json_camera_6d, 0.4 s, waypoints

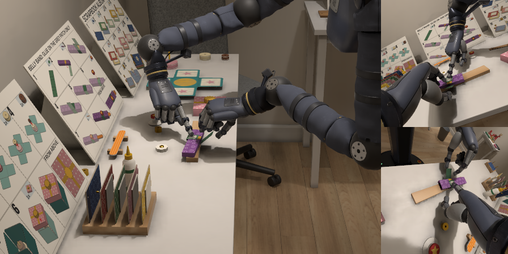R -55 -3 1763, -3 85 52, 45 48 -76, 1, tips 33 78 95, 28 148 92, 5 40 64, -10 37 59, -22 38 54. L 53 10 1655, -32 72 61, 94 32 12, 17, tips 15 -24 125, 15 -69 125, 6 -44 74, -10 -40 66, -21 -39 60. Camera 740, -3 -91 -41
{"right": {"position": [-0.055, -0.003, 1.763], "rotation": [0.892, -0.208, 0.400, 0.450, 0.476, -0.756], "gripper": 0.001, "thumb": [0.033, 0.078, 0.095], "index": [0.028, 0.148, 0.092], "middle": [0.005, 0.040, 0.064], "ring": [-0.010, 0.037, 0.059], "little": [-0.022, 0.038, 0.054]}, "left": {"position": [0.053, 0.010, 1.655], "rotation": [0.106, -0.618, 0.779, 0.940, 0.317, 0.124], "gripper": 0.017, "thumb": [0.015, -0.024, 0.125], "index": [0.015, -0.069, 0.125], "middle": [0.006, -0.044, 0.074], "ring": [-0.010, -0.040, 0.066], "little": [-0.021, -0.039, 0.060]}}

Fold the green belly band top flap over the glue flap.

{"right": {"position": [-0.055, -0.002, 1.763], "rotation": [0.892, -0.208, 0.401, 0.450, 0.476, -0.755], "gripper": 0.001, "thumb": [0.033, 0.078, 0.095], "index": [0.027, 0.148, 0.092], "middle": [0.005, 0.041, 0.064], "ring": [-0.010, 0.037, 0.059], "little": [-0.022, 0.038, 0.054]}, "left": {"position": [0.046, 0.013, 1.657], "rotation": [0.114, -0.617, 0.778, 0.940, 0.320, 0.116], "gripper": 0.017, "thumb": [0.015, -0.024, 0.124], "index": [0.016, -0.068, 0.125], "middle": [0.006, -0.044, 0.074], "ring": [-0.010, -0.040, 0.067], "little": [-0.021, -0.039, 0.060]}}
